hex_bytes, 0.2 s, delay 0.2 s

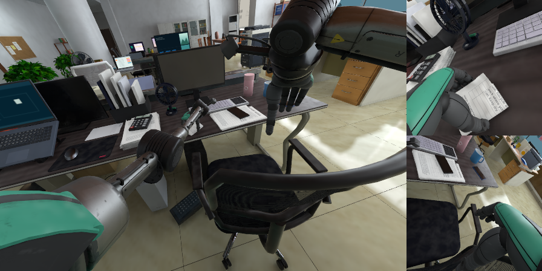R 158 198 312, 0 100 0, 51 0 86, 96, tips 15 -12 123, 21 106 124, 4 106 125, -13 107 122, -28 104 102. L -114 448 703, -6 98 19, 69 18 -70, 72, tips 15 -4 125, 21 -91 126, 4 -91 125, -13 -89 122, -28 -91 109. Camera 1221, -7 60 80, 99 12 0

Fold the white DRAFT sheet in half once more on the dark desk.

7FF8008008008008000008008008008008008008008008008008008008008008007FE821802800800800AAE7FE7EF7FB7FF8487F380186F7F880086E8008008767FE
